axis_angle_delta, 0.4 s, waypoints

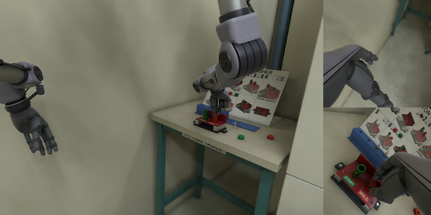R 365 -437 937, 0 1 -100, 74 -67 -1, 13, tips 15 32 123, 22 60 124, 5 60 125, -12 43 56, -28 40 51. L 129 231 934, -52 -32 -79, -84 1 54, 96, tips 15 12 123, 26 -105 124, 5 -106 125, -16 -106 122, -40 -102 103. Base. Camera -488 -38 1253, 94 -16 -30, -16 -99 1

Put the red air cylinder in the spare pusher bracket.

right position: 0.0 -0.2 0.0; rotation: -0.01 0.00 -1.00 50.3; gripper: 0.0; thumb: 0.2 1.8 -0.6; index: 0.0 -0.7 -0.2; middle: 0.0 -0.9 -0.3; ring: 0.0 -0.1 0.0; little: 0.0 0.0 0.0
left position: 0.1 -0.1 0.0; rotation: -0.99 0.05 0.13 0.1
base: -0.1 0.0 0.0
